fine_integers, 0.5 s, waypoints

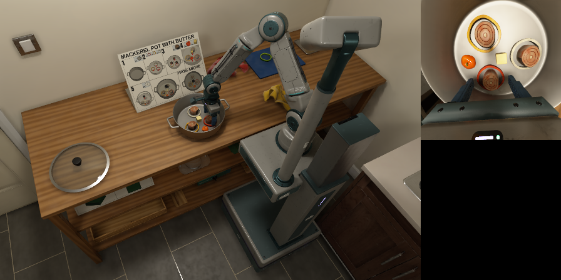R 387 260 43, 0 0 -100, 100 -3 0, 78. Base. Camera -474 727 1207, 51 -28 -81, -44 -90 3
38728,25988,4261,-22535,-21877,-74,7787,0,0,0

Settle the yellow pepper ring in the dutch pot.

38715,31854,8297,-22259,-22164,-62,7787,-2,-3,2
